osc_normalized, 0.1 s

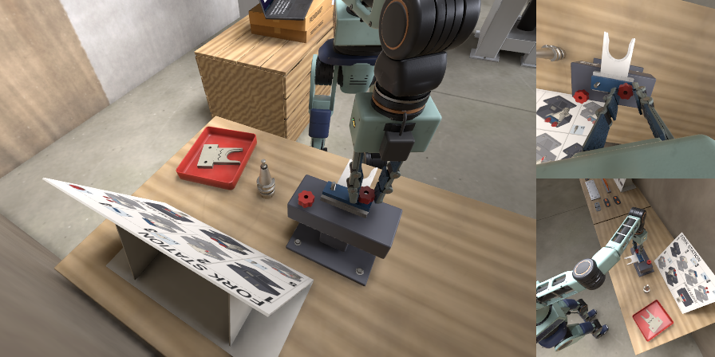R 685 -62 180, 0 0 -100, -6 100 0, 30. Camera 1001 -170 579, -63 -13 -76, -13 99 -7

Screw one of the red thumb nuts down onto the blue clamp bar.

[0.000, -0.002, 0.000, 0.001, 0.003, -0.003, 0.34]
